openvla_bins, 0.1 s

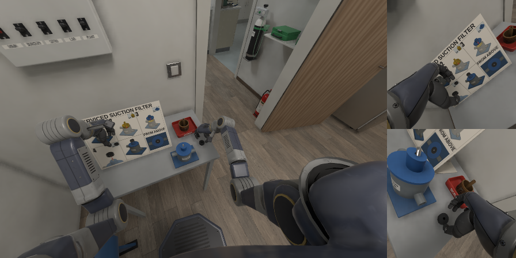R 55 63 844, 0 63 78, -81 -45 36, 44, tips 15 17 124, 24 76 126, 6 76 125, -10 40 66, -21 39 59. L -363 42 587, 0 63 78, 25 76 -61, 44, tips 15 -18 124, 23 -76 125, 6 -77 125, -10 -41 66, -21 -39 59. Base. Camera 751, 0 -63 -78

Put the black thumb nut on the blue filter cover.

128 129 130 128 128 128 114 128 129 128 128 128 128 128 128 128 128 128 128 128 128 128 128 128 128 128 128 128 117 128 128 128 128 128 128 128 128 128 128 128 128 128 128 128 128 128 128
